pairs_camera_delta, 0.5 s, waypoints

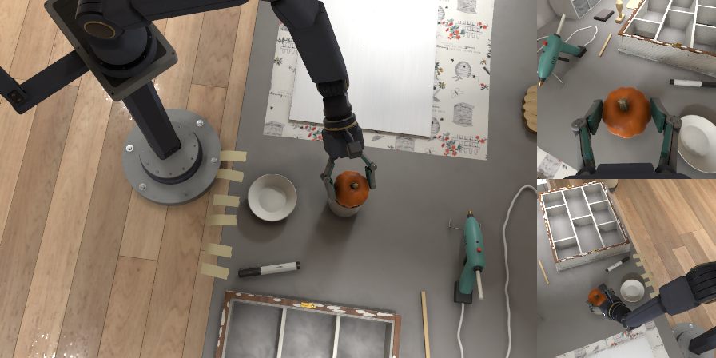R 171 20 1173, 21 89 39, -96 26 -8, 73. Camera 1255, 0 -27 -96

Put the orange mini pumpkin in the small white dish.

position x=-2 y=-8 z=-33 rotation rx=-0.1 ry=+0.0 rz=+0.0 grip=-10
